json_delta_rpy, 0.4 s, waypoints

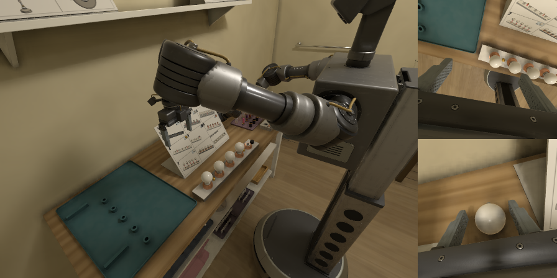R 772 -198 48, 87 -3 -49, -3 -100 0, 68. L 521 360 323, 0 0 -100, 0 -100 0, 110. Base. Camera 65 755 722, 50 -63 -59, -81 -58 -7

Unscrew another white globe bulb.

{"right": {"position": {"x": -57.0, "y": 2.9, "z": 54.6}, "rotation": {"roll": 0.5, "pitch": 11.5, "yaw": -3.6}, "grip": 0.64}, "left": {"position": {"x": 0.1, "y": 0.2, "z": -0.1}}}
